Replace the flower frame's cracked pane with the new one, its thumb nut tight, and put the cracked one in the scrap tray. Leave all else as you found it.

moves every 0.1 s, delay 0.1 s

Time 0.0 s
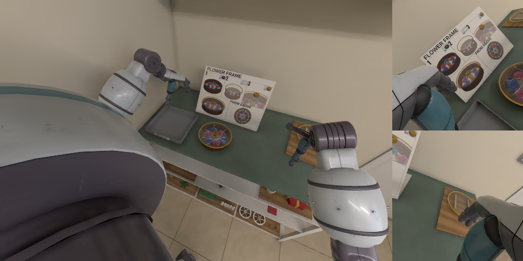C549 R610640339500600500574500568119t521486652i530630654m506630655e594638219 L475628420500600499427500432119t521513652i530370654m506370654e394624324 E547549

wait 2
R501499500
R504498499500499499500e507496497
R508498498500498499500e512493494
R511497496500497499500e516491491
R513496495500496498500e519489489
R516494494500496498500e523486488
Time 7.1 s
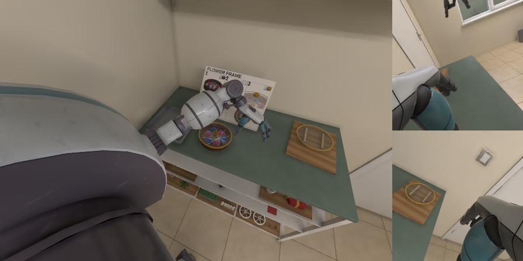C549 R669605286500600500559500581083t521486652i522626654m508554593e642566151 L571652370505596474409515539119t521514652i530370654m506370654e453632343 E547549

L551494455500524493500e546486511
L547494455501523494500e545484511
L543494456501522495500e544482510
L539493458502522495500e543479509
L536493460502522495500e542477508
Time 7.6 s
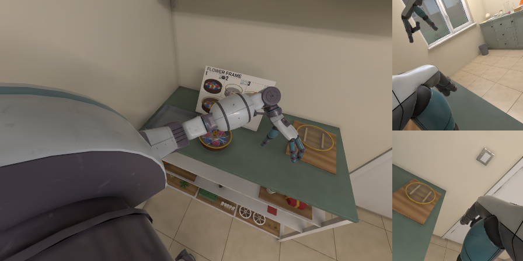C549 R668606286500600500559500581083t521486652i522626654m508554593e642566151 L596649346504596474436523574119t521514652i530370654m506370654e477625349 E547549

L532495462502521495500e541476508
L528496466502520496500e539475507
L525494470503519496500e538472506
L522494474503518497500e536470505
R500500500 L520496476503517497500e534470504
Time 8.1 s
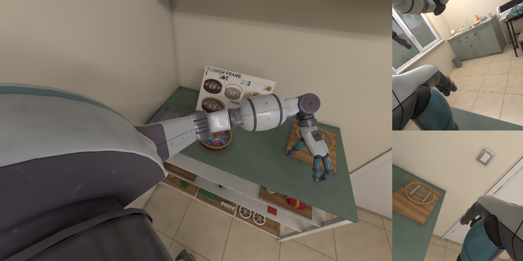C549 R668605286500600500559500581083t521486652i522626654m508554593e642566151 L613646327502597477471522593119t521514652i530370654m506370654e499611353 E547549

L517498480504516498500e532471503
L515496485504515498500e530470502
L514496489504514498500e528470502
L512496492504513498500e526470501
L510497495504512499500e523471500
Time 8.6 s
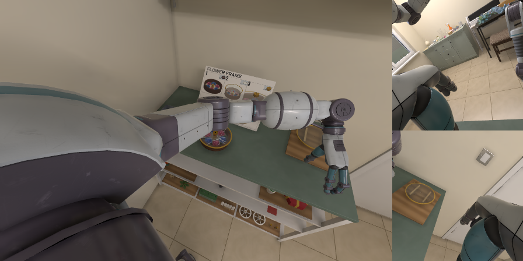C549 R669605286500600500559500581083t521486652i522626654m508554593e642566151 L622644318501599484500516599119t521514652i530370654m506370654e516595354 E547549

L509495498505510499500e521471499
L508496500505509500500e519473499
L507497502504509500500e518475498
L506496504503508500500e516476498
L506494506504507499500e513477498
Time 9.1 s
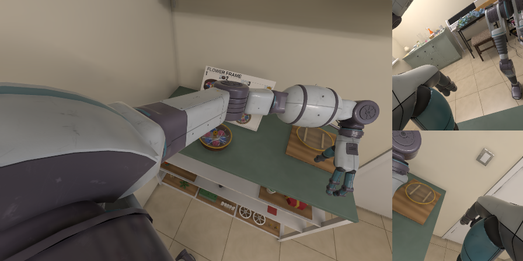C549 R668606286500600500559500581083t521486652i522626654m508554593e642566151 L626643317499600491520508598119t521514652i530370654m506370654e527581354 E547549

L505495505504506499500e512479498
L504497505503505500500e510483498
L504496506503504500500e509484498
L503496505503504500500e507486498
L503496505502503500500e506488498
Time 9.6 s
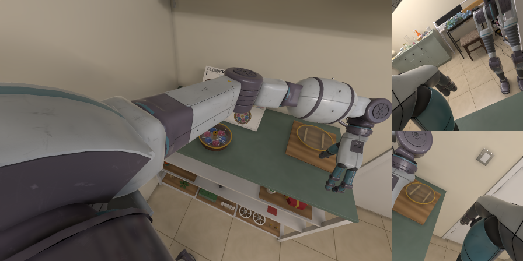C549 R669606286500600500559500581083t521486652i522626654m508554593e642566151 L629641320500600497530503595119t521514652i530370654m506370654e533571353 E547549

L502498503501502500500e504492499
L501498503501501500500e502494500
hold
hold
L500501500
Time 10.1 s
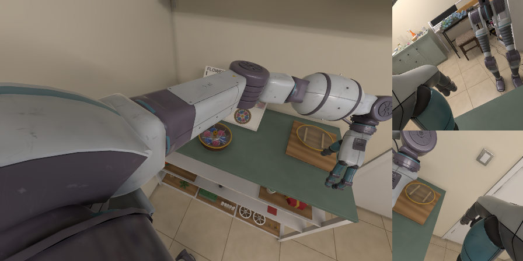C549 R669605286500600500559500581083t521486652i522626654m508554593e642566151 L630639322500600500533500594119t521514652i530370654m506370654e535567352 E547549

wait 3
Li501500500
Li502500500m501500500
Li503500500m502500500
Lm503500500
hold
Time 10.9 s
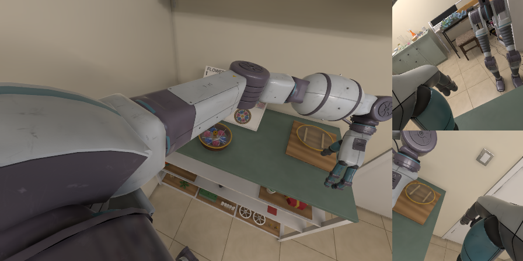C549 R669606286500600500559500581083t521486652i522626654m508554593e642566151 L630640322500600500533500594119t521514652i532371654m507370654e535567352 E547549

Li501500500
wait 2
B500500501
B501498506
B504495515
B507491527
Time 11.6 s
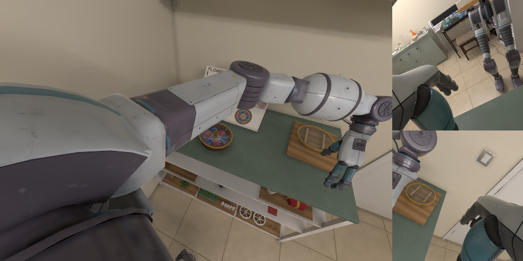C549 R669605286500600500559500581083t521486652i522625654m508554593e642566150 L630640322500600500533500594119t521514652i534371654m509370654e536567352 E547549

B509488538
B511485547
B513482556
B515480563
B517478570
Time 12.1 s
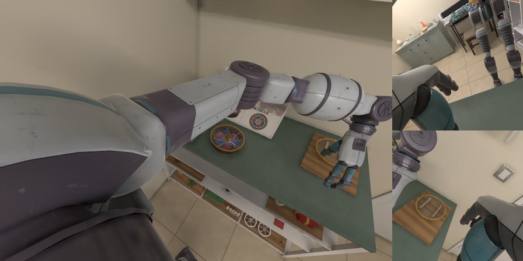C549 R669605286500600500559500581083t521486652i522625654m508554593e639566148 L630640322500600500533500594119t521514652i534371654m509370654e537567352 E547549

B519477575
B520476579
B520475581
B520475582
B520475582
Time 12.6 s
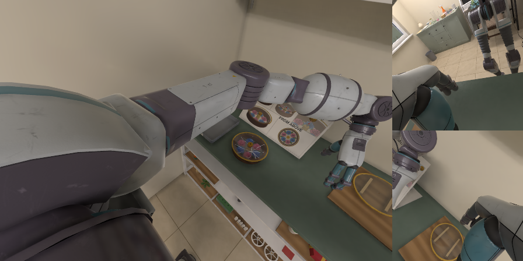C549 R668606286500600500559500581083t521486652i522625654m508554593e638566147 L630640322500600500533500594119t521514652i534371654m509370654e537567351 E547549

B520475580
B519476576
B517478571
B516480564
B514482557
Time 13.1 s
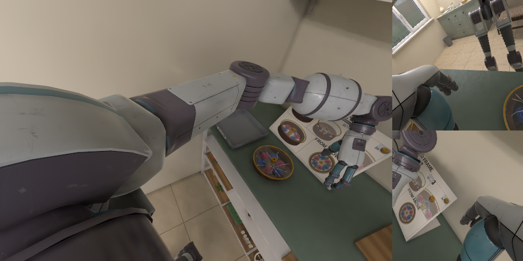C549 R668606286500600500559500581083t521486652i522625654m508554593e638566148 L630640322500600500533500594119t521514652i534371654m509370654e536567352 E547549

B512485548
B509488539
B506491529
B504494518
B502498508
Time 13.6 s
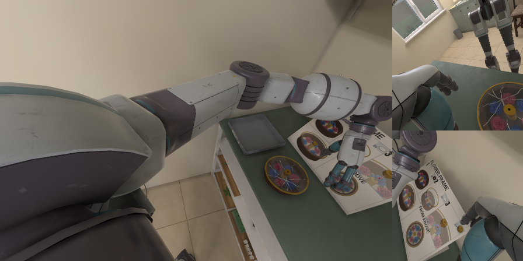C549 R668606286500600500559500581083t521486652i522625654m508554593e641566150 L630640321500600500533501594119t521514652i534371654m509370654e535567352 E547549

hold
hold
hold
hold
hold
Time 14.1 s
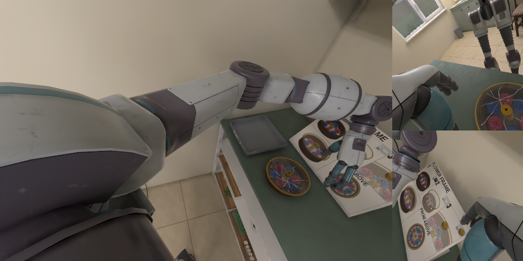C549 R669605286500600500559500581083t521486652i522625654m508554593e642566151 L630640322500600500533500594119t521514652i534371654m509370654e535567352 E547549

E492500
E470499
E438498
E404497
E376497
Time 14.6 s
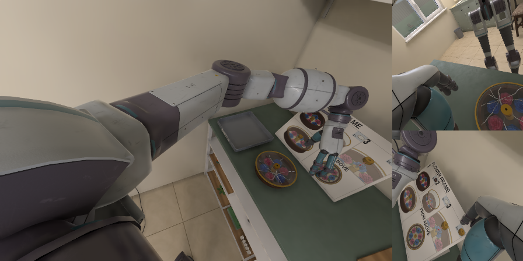C549 R659606310500600500546500589083t521486652i522625654m508554593e652566173 L615640340500600500519500598119t521514652i534371654m509370654e517567356 E539549

E361497
E361497
E377497
E405497
E442498
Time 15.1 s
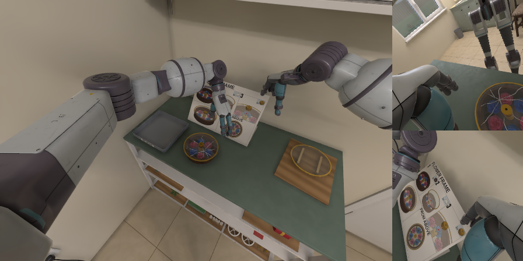C548 R572606393500600500480500598083t521486652i522625654m508554593e654566282 L519640388500600500452500588119t521514652i534371654m509370654e433567338 E499548

hold
hold
hold
hold
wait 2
L497503497500501500500t500499500i500504501m500502500
